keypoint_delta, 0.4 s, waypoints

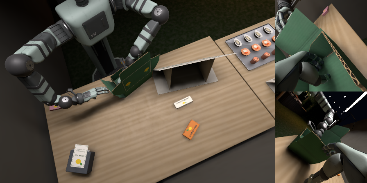R -280 836 313, 41 89 20, 80 -45 39, 81, tips 12 -11 103, 19 93 102, 4 95 104, -11 90 102. L -160 936 419, -1 100 -1, 61 1 79, 29, tips 12 -21 104, 18 -67 106, 3 -58 105, -11 -59 102. Base. Camera 1732, -6 93 36, 100 6 0

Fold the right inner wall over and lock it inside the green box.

R485503491496501500502504492t500500501i499493502m499495501r500500500 L489504494502498501507500508t500501501i499513498m500493500r500500500 B500500500
